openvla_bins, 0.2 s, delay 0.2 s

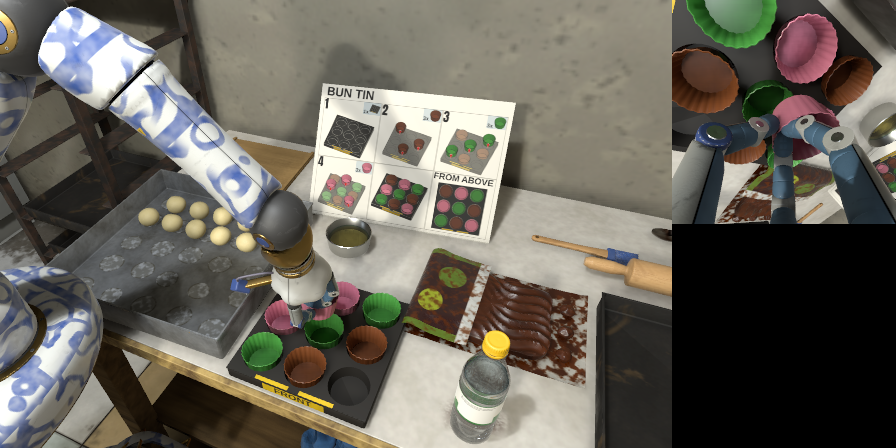R -39 135 782, 13 56 82, 33 -80 50, 1, tips 0 -13 146, 5 2 146, -6 3 146. Base. Camera 706, -3 -76 -64

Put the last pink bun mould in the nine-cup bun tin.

142 155 103 124 128 130 0 128 128 128 128 128 128 128 128 128 128 128 128
